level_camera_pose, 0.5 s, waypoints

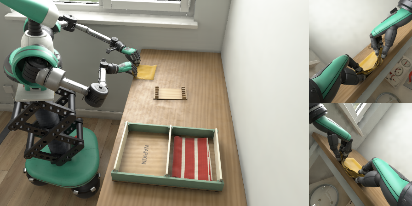R -133 954 1389, 51 82 25, 75 -57 35, 0, tips 16 39 126, 21 54 127, 3 53 127, -13 47 122, -28 49 109. L -121 954 1495, 48 82 -30, -70 57 43, 0, tips 16 -38 126, 21 -53 126, 7 -53 126, -13 -47 122, -28 -49 109. Base. Camera 975, 0 66 75, 100 0 0
R467738597551582525575443535000t500500500i500500500m500500500r500500500l500500500 L470738624548582470430557543000t500500500i500500500m500500500r500500500l500500500 B500500500

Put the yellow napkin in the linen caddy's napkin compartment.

R467738597551582524575443535000t505547473i497473486m503484491 L470739624548582470430557543000t505454473i497527487m498514492r500501500
